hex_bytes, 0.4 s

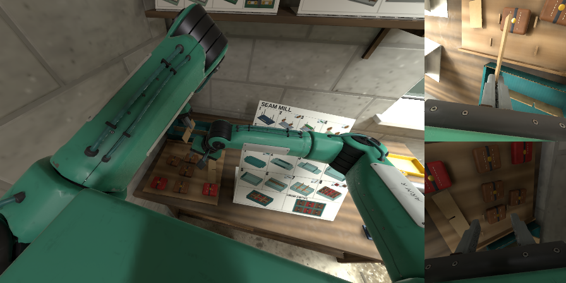R -63 504 350, -42 88 20, -88 -45 14, 52. L -119 506 548, 39 92 -10, -89 40 22, 2. Base. Head 17 49. Camera 1532, 0 75 66, 100 0 0

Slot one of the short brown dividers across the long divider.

86F5D096AA8080271186B53D8BB9755CE81F807FFD800800800800800
